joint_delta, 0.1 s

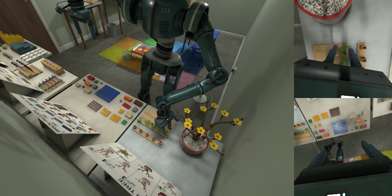R joints -24 138 32 108 -49 77 -143, 408 -266 455, 0 0 -100, 0 -100 0, 110. L joints 47 44 -75 86 43 -83 121, 465 320 55, 9 33 -94, 96 -27 0, 38. Torso joints 492. Base. Camera 839 421 779, -54 -36 -76, -56 83 1

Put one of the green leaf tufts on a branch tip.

L498498500495498504500500 B500500500
